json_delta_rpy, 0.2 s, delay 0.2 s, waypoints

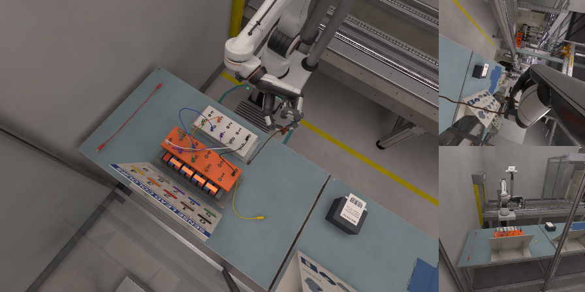R 533 205 387, 68 59 -44, -65 76 2, 0, tips 25 51 156, 26 78 157, 9 63 90, -15 61 80, -31 60 73. Base. Camera 943 160 1113, -32 -14 -94, -53 85 5

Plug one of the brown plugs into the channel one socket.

{"arm": {"position": {"x": 11.6, "y": 40.3, "z": 17.5}, "rotation": {"roll": 0.7, "pitch": 0.0, "yaw": 7.0}, "thumb": {"thumb_x": 1.0, "thumb_y": 7.5, "thumb_z": -3.5}, "index": {"index_x": 1.3, "index_y": -7.1, "index_z": -4.0}, "middle": {"middle_x": -0.1, "middle_y": 0.0, "middle_z": 1.2}, "ring": {"ring_x": -0.3, "ring_y": 0.2, "ring_z": -0.5}, "little": {"little_x": 0.4, "little_y": -0.9, "little_z": 1.3}}, "base": {"forward": 0.0, "left": -0.3, "turn_left": 0.0}}
